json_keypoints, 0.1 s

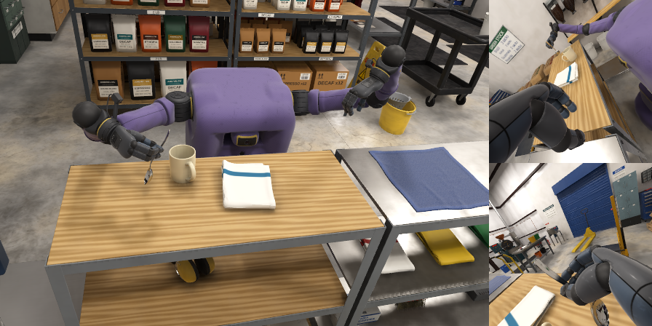R 619 -348 1175, -5 89 -44, 100 6 1, 4, tips 17 31 106, 26 50 106, 7 50 106. L 449 310 1181, 0 0 -100, -35 94 0, 32, tips 17 -16 106, 26 -64 107, 7 -64 107. Camera 1459 -345 1743, -78 22 -59, 22 97 8
{"right": {"points": [625.3, -455.8, 1228.2, 607.0, -349.2, 1174.8, 631.1, -347.7, 1175.1], "thumb": [16.6, 30.6, 105.7], "index": [26.3, 50.3, 106.5], "middle": [7.2, 50.3, 106.5]}, "left": {"points": [448.9, 309.9, 1301.0, 439.4, 334.5, 1181.1, 457.6, 285.5, 1181.0], "thumb": [16.7, -16.1, 105.5], "index": [26.3, -64.0, 106.6], "middle": [7.2, -64.0, 106.6]}}

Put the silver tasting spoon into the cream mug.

{"right": {"points": [610.1, -442.4, 1259.8, 593.9, -333.8, 1210.3, 613.9, -332.5, 1210.6], "thumb": [17.7, 40.0, 102.8], "index": [26.3, 44.4, 104.1], "middle": [7.2, 47.4, 105.0]}, "left": {"points": [449.0, 309.8, 1301.0, 439.5, 334.3, 1181.0, 457.7, 285.3, 1181.0], "thumb": [16.9, -16.2, 105.5], "index": [26.3, -64.3, 106.4], "middle": [7.2, -63.6, 106.7]}}
